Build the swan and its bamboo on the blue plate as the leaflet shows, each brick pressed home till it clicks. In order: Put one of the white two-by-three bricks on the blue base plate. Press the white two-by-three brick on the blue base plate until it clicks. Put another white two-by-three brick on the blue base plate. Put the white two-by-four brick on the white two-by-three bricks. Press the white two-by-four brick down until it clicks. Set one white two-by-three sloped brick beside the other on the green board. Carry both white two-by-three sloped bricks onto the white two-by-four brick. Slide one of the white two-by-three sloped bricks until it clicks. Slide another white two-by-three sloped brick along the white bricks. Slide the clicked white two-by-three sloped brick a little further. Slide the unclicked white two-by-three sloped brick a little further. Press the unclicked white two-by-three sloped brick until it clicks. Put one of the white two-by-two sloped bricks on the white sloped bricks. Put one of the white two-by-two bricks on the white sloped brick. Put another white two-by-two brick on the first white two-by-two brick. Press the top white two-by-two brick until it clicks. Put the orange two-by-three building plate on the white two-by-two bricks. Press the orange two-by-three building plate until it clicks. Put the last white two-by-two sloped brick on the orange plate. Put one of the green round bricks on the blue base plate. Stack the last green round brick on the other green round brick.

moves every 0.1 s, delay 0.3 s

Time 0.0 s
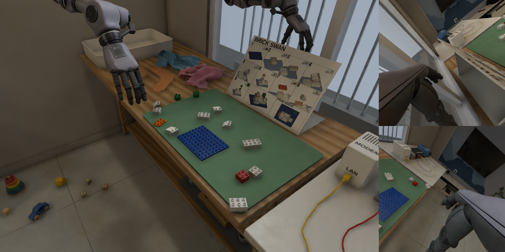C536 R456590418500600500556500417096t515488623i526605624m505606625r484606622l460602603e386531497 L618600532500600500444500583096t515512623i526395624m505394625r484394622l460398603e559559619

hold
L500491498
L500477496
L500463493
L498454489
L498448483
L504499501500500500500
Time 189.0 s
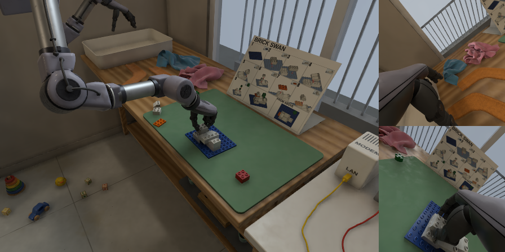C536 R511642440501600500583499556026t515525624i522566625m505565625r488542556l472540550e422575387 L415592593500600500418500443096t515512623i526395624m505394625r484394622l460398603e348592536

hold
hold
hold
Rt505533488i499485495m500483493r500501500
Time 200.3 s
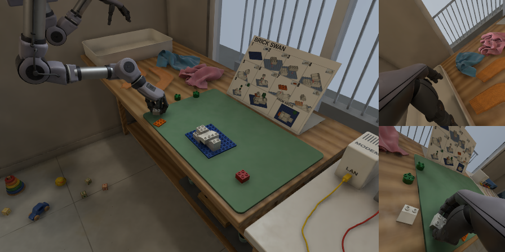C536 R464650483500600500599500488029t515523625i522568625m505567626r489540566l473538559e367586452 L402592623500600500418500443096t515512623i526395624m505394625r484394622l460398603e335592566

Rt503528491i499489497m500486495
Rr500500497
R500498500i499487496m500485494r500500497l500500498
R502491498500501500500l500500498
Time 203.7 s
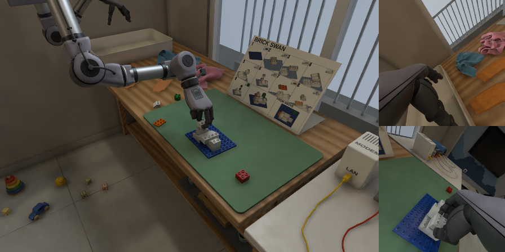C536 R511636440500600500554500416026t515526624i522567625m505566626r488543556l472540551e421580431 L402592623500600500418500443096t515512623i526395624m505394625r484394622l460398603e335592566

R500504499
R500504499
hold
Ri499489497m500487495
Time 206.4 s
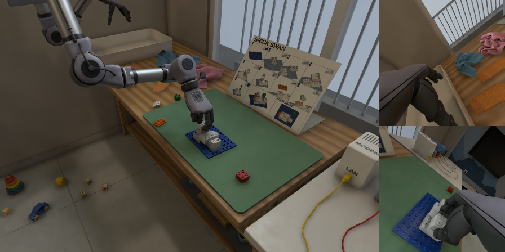C536 R512639439500600499555499417025t514525624i522565624m505565624r488543556l472540551e421581432 L402592623500600500418500443096t515512623i526395624m505394625r484394622l460398603e335592566

hold
hold
R499500500500500500500
Rt505539483
R500501500
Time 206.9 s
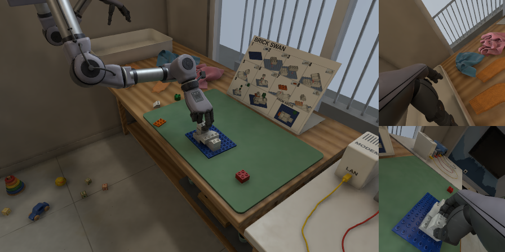C536 R512639439500600499555499416025t514525624i522565624m505565625r488543556l472540551e421581432 L402592623500600500418500443096t515512623i526395624m505394625r484394622l460398603e335592566

hold
R500500500
hold
hold
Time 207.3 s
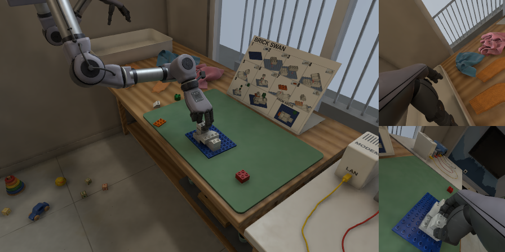C536 R512639439500600499555499416025t514525624i522566625m505565625r488543556l472540551e421581432 L402592623500600500418500443096t515512623i526395624m505394625r484394622l460398603e335592566

Rt505538484m500480491
hold
Rt502521494i499491497m500490496
Rt500501500i500500501m500499500
Rt500499500i500501500m500501500
hold
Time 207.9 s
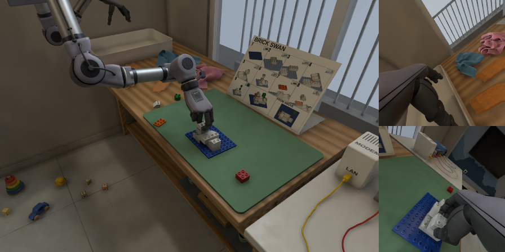C536 R511639439500600499555499416025t514525624i522566625m505566625r488543556l472540551e421581432 L402592623500600500418500443096t515512623i526395624m505394625r484394622l460398603e335592566

Rt500500499i500501500m500501500
Ri500501500m500501500
Rt500496500i500505500m500505500
Rt501493500i501509500m500509500r500498505l500499504
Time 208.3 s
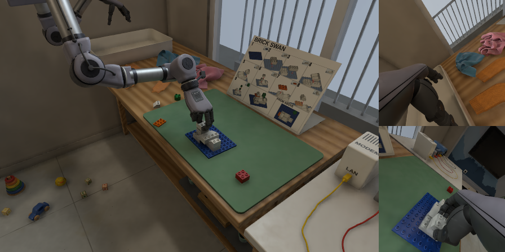C536 R511639439500600499555499416030t514523624i522568625m505568625r488543556l472540551e421581432 L402592623500600500418500443096t515512623i526395624m505394625r484394622l460398603e335592566

Rt501491500i501512500m500511499r500497506l501497505
Rt501491500i501512500m500510500r500498508l501498506
Rt500495500i501507500r500499506l500499504
Ri500502500r500500504l500500503
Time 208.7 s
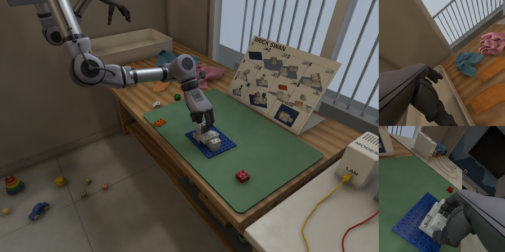C536 R511639439500600499555499416044t514517624i523576625m505576625r488541559l473539554e421581432 L402592623500600500418500443096t515512623i526395624m505394625r484394622l460398603e335592566

Rl500500502
hold
Rl500500501
hold
R500499500
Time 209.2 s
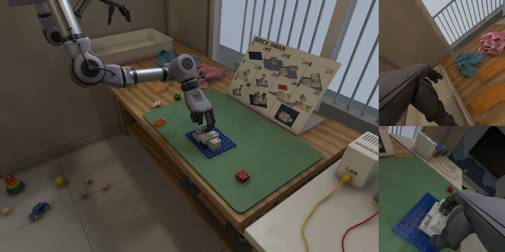C536 R511639439500600499555499416055t515512624i524582625m505582625r489540565l473538559e421581432 L402592623500600500418500443096t515512623i526395624m505394625r484394622l460398603e335592566

R499497499
R499494499500501501500
R501488498
R503486497501502500500
R505490493501502500500
R506495489
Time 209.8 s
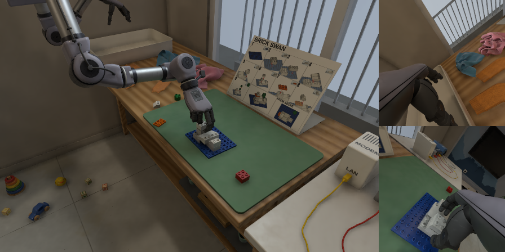C536 R511637439499600499554499416055t515512624i524582625m505582625r489540565l473538559e421580430 L402592623500600500418500443096t515512623i526395624m505394625r484394622l460398603e335592566

R508498486500501501500
R507500486
R506500489
R503500492
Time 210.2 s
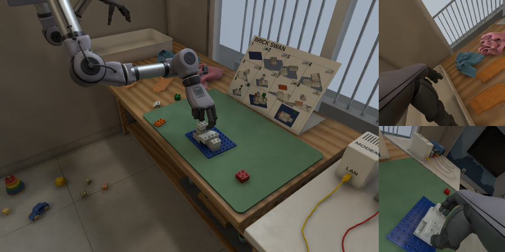C536 R513633435499600500553500415055t515512624i524582625m505582625r489540565l473538559e424577427 L402592623500600500418500443096t515512623i526395624m505394625r484394622l460398603e335592566

hold
hold
hold
hold
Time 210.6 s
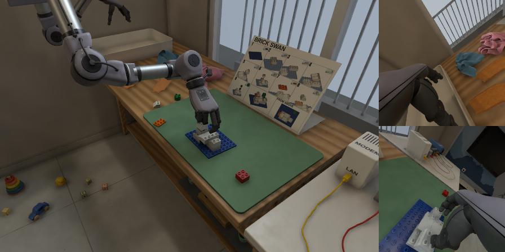C536 R515633431499600500552500415055t515512624i524582625m505582625r489540565l473538559e425575425 L402592623500600500418500443096t515512623i526395624m505394625r484394622l460398603e335592566

R500501500
hold
R501502501
R501503501
R500503501
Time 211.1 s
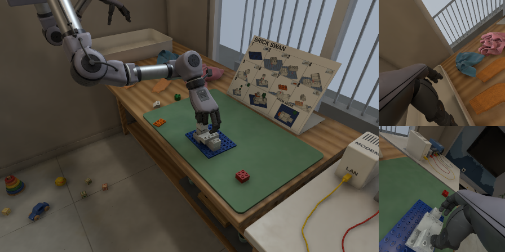C536 R515633431499600500552500415055t515512624i524582625m505582625r489540565l473538559e425576425 L402592623500600500418500443096t515512623i526395624m505394625r484394622l460398603e335592566

R500503501
R500503500
R500503500
R499504500t501500500
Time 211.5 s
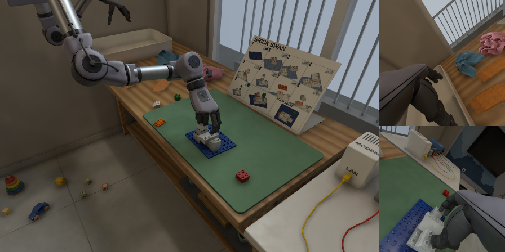C536 R516634432499600499552500415055t515512624i524582625m505582625r489540565l473538559e425576426 L402592623500600500418500443096t515512623i526395624m505394625r484394622l460398603e335592566

R498505501
R498506501
R498507500
R498507500t502501501
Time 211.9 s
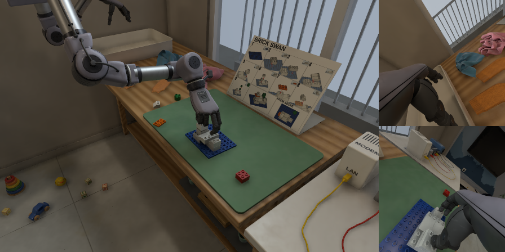C536 R516635432499600500552501415056t514511624i524582625m505582625r489540565l473538559e425576426 L402592623500600500418500443096t515512623i526395624m505394625r484394622l460398603e335592566

R498508500
R497509501t503502501
R497509501
R497510501
